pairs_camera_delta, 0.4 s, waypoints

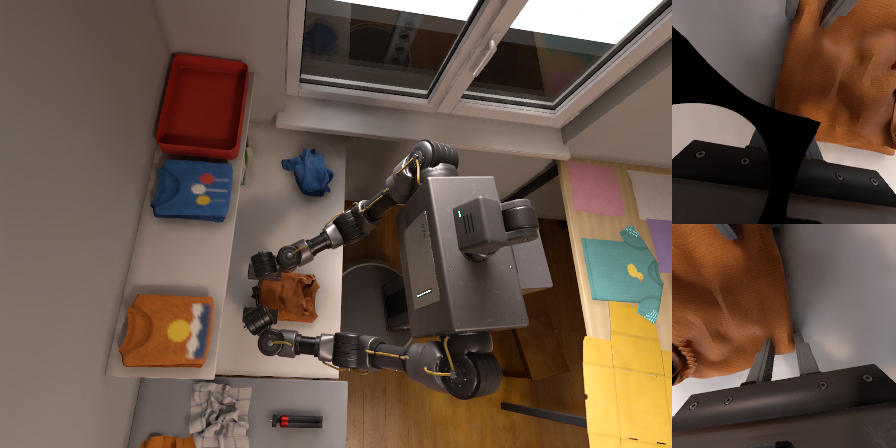R -256 195 1406, -14 31 94, -99 -8 -12, 28. L -261 314 1362, -13 13 98, 99 9 12, 29. Base. Camera 1434, 14 -33 -93

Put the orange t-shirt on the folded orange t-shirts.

R: position x=+2 y=+0 z=+2 grip=-10 | L: position x=+2 y=+2 z=+2 grip=-10 | base forward=+0 left=+0 turn_left=+0.0
